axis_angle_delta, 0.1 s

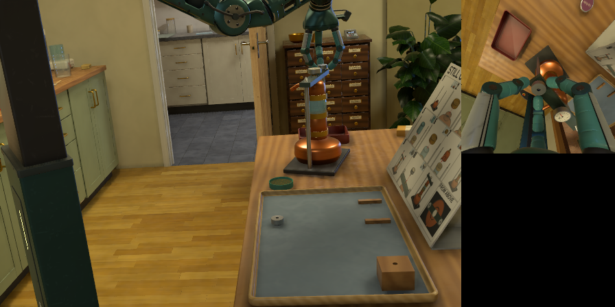R 649 -53 258, 0 0 -100, -52 -85 1, 34, tips 0 -26 152, 22 13 153, -22 12 152. Base. Camera -284 -1184 484, 46 83 -30, 86 -50 -9

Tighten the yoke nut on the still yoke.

position: 0.0 0.0 0.1; rotation: 0.02 0.00 1.00 26.5; gripper: 3.5; thumb: 0.0 0.1 0.0; index: 0.0 0.0 0.0; middle: 0.0 0.0 0.0
base: 0.0 0.0 0.0
